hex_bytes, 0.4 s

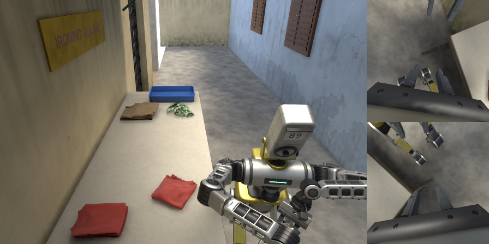R 283 812 542, 0 94 33, 78 21 -59, 41. L 372 813 660, -41 90 -17, -77 -24 59, 42. Base. Camera 923, 0 45 89, 100 1 0

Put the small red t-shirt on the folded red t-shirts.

8008008008008008009FE8008008008008008009E48588007D2
